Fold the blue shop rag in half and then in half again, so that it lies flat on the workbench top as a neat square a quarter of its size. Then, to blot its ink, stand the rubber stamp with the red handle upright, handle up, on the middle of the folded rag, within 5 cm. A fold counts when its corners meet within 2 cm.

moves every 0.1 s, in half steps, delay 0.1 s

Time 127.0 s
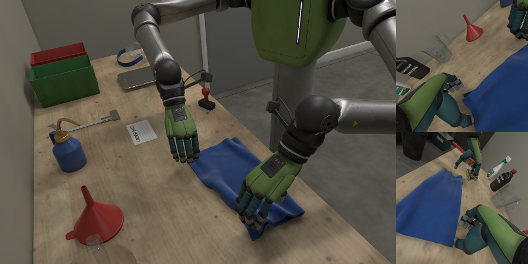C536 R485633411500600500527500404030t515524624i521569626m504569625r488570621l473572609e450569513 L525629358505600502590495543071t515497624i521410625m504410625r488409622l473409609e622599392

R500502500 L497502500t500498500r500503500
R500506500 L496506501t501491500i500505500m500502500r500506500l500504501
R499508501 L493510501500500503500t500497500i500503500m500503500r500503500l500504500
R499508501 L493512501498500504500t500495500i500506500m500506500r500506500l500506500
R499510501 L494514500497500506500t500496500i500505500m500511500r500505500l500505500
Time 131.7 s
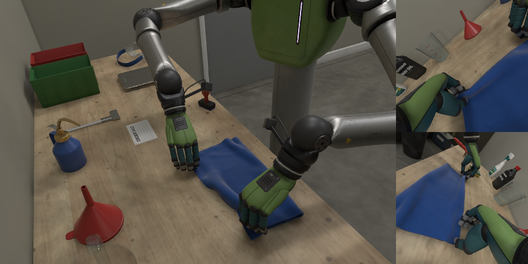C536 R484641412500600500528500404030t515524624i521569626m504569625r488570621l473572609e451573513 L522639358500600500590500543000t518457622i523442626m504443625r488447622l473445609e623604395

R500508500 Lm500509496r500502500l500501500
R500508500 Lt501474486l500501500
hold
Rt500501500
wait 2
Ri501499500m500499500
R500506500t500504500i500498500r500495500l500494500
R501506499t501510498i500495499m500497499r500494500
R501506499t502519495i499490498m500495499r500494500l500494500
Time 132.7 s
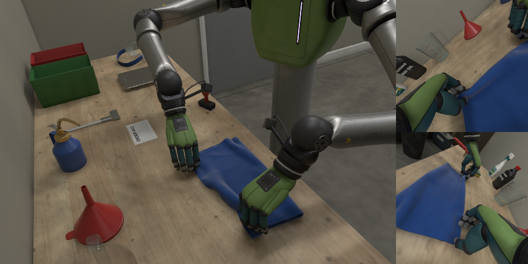C536 R484641412500600500527500404027t515525624i521567625m504568625r488567621l473569610e451573513 L522639358500600500590500543000t519457622i524442626m504445624r488449622l473447609e623604395

R501506499t503525491i499486496m500493498r500496500l500496500
R501506499t502523491i500487496m500493498r500497500
R503506497t501515494i500490496m500494498r500497500l500497500 Li495520492
Ri500489497m500495499r500497500l500497500
R503506497t501514494r500497500l500497500
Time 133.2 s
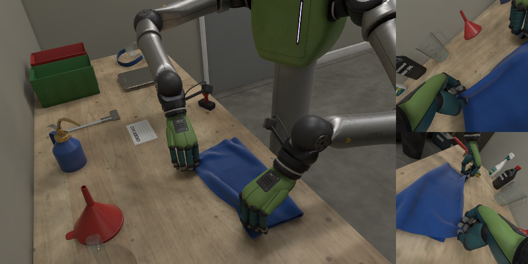C536 R484641411500600500527499404001t517544620i521559624m504559623r488561621l473563610e451574512 L522639358500600500590500543000t517457622i521441626m504445624r488449622l473447609e623604395

R502506496i499488496m500497500r500497500l500497500
Rt501515494i499487496m500497500r500497500l500497500
R501506499t501516493i499486495m500496499r500497500
R503506497t502517493l500498500 Lt503473486
Rt502520491i500484494m501495498r500498500l500498500
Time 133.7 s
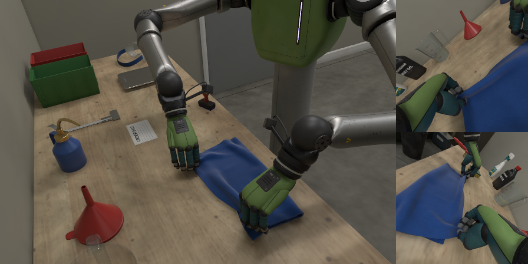C536 R485641410500600499528499404000t517544620i520559624m504557623r488556621l473558610e452574511 L522639358500600500590500543000t516457622i517441626m503446624r488449622l473447609e623604395

R502506496t502520490i500483494
Rt502521489m501495498r500498500l500498500 Li502521491l500501500
R503506497i498482493m500495498 Lr500501500
Rt501522489i498482493
Rr500499500l500499500
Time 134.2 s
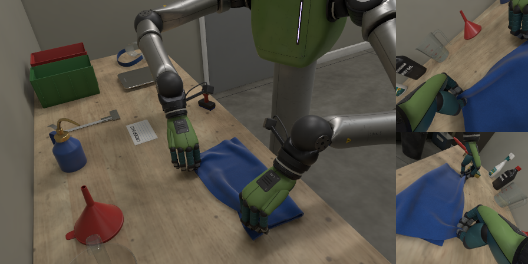C536 R485641409500600499528499404000t517544621i521559625m504555623r488554621l473556610e452574511 L522639358500600500590500543000t516456622i516441626m503446624r488449622l472448609e623604395

Ri500481493m500495499
Rt502523489r500499500
Rm501494498r500499500l500499500
Rt501524488i497480492r500498500l500498500
Ri497479492m500497499r500498500
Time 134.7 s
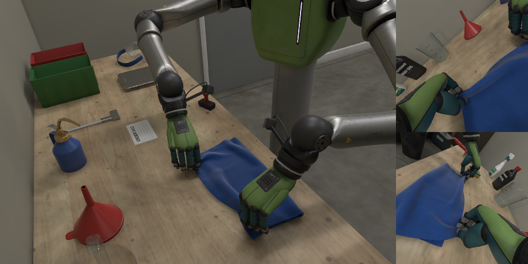C536 R485641409500600499527499404000t517545621i522559626m505550622r488552621l473554610e452574511 L522639358500600500590500543000t516456622i516441626m503446624r488450622l472448609e623604395

R503500503 L500496500
R504492504 L501490501
R510480505t502524488i497478491m500499500r500499500l500499500 L504482502
R511470503m500499500l500498500 L504478502
R513466505m500498499r500498500 L504476502
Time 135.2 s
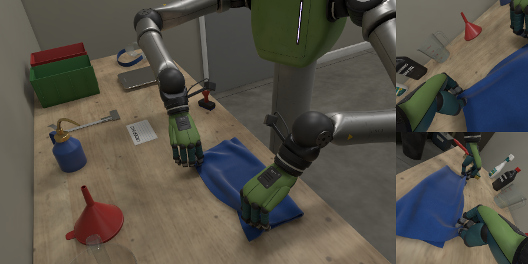C536 R487637410500600500527500404000t515551619i529553625m504550622r488550622l473552610e452572511 L523635358500600500590500543000t516456622i516441626m503445624r488450622l472448609e623603394

R514466506i491484493m501496499r500498500l500498500 L506476503
R515464508 L508476503
R515462508t504517490 L510476505
R518462508 L511476506498500504500
R524462511e497474503 L514476509497500506500
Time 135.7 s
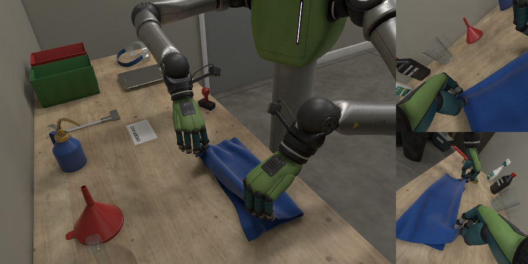C536 R491627412500600500527500404000t515553619i529553625m505550623r488549622l473551610e451567512 L525629359499600499590501543000t516456622i516441626m503445624r488450622l472448609e626601393

R525464512 L517476509496500507500
R525466512 L518478511497500508500
R528468512 L521480511497500508500
R529468514 L522482512497500508500
R529472514 L521484511497500508500
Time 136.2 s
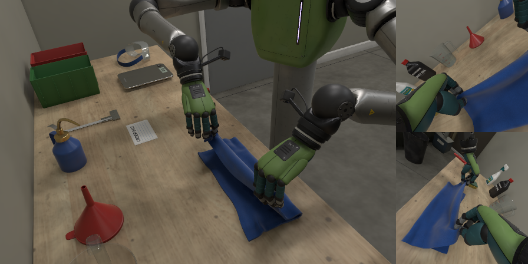C536 R499618415500600500527500404000t515553619i529553625m505550623r488549622l473551610e450561513 L530623362491600496590510543000t516456622i516441626m503445624r488450622l472448609e635599395

R529474514 L522486509497500506500
R528476512 L521486508497500506500
R525478512 L518488511497500506500
R522482512e501482499 L517490509497500506500
R518484511 L514492509498500504500
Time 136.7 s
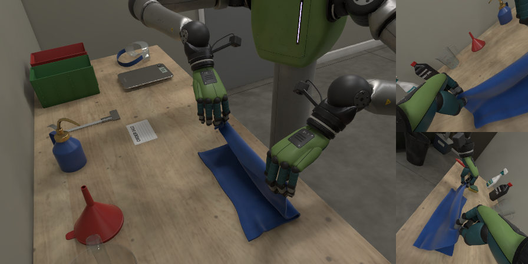C536 R506612419500600500527500404000t515553619i529553625m505550623r488549622l473551610e450557512 L535619365486599492589516543000t516456622i516441626m503445624r488450622l472448609e644596397

R511490506 L508494506
R506496503
hold
hold
hold
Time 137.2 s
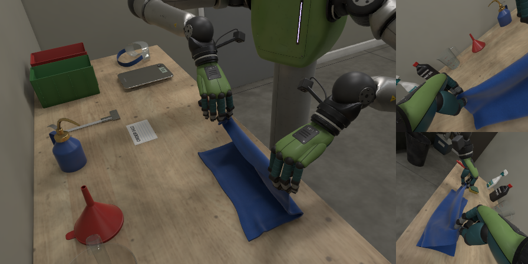C536 R508610420500600500527500404000t515553619i529553625m505550623r488549622l473551610e450556512 L536619366485599492589517543000t516456622i516441626m503445624r488450622l472448609e645596397

hold
L501500499499500501500
hold
hold
hold
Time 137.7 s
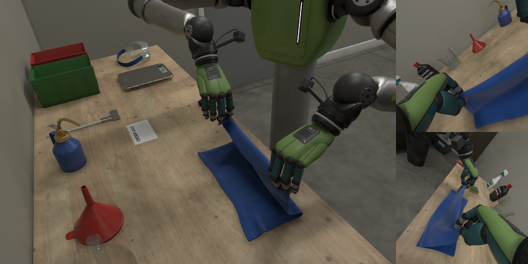C536 R507610420500600500527500404000t515553619i529553625m505550623r488549622l473551610e450556512 L536619365484598492589518543000t516456622i516441626m503445624r488450622l472448609e646596397

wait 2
R500498500 L501498501
R503490500 L503490503500500503500
R507480502 L504480502497500506500
R508474503 L507474502496500507500
R508470503 L507470504497500508500
R508468503 L507468504495500510500
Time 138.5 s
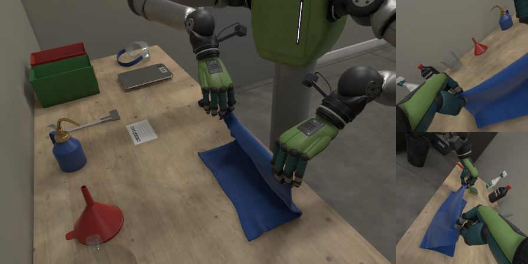C536 R509605420500600500527500404000t515553619i529553625m505550623r488549622l473551610e451554512 L537613366480597489588523542000t516456622i516441626m503445624r488450622l472448609e649593398

R508464503 L508464503495500513500
R508460503 L508460503495500513500
R510458505 L508458503494500511500
R510454505e504470499 L508456503494500511500
R507454504 L508456503495500513500
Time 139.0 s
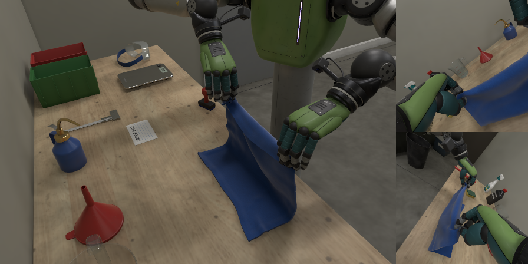C536 R511594421500600500527500404000t515553619i529553625m505550623r488549622l473551610e451547512 L539602367469594484584535541000t516456622i516440626m503445624r488450622l472448609e655588399

R506454503 L507456502495500510500i503522491e518474502
R506452503 L506452503498500507500
R504452502 L504452502498500507500
R503452500 L504454502497500506500
R503452500 L504454502497500506500
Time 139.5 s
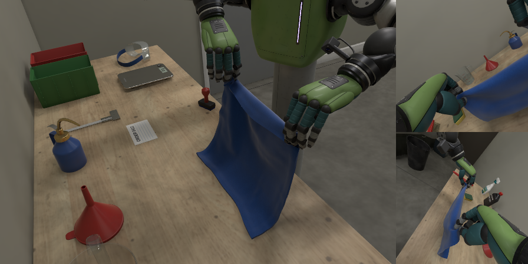C536 R513581422500600500527500404000t515553619i529553625m505550623r488549622l473551610e453541512 L540589367462591482582542540000t516455622i516440626m503445624r488450622l472448609e658583399

R501452501 L501454501497500506500
R500454500e507472502 L501456501498500504500
R499456499 L501458501498500504500
R499458499 L503460500497500506500
R500460500 L500462500497500506500
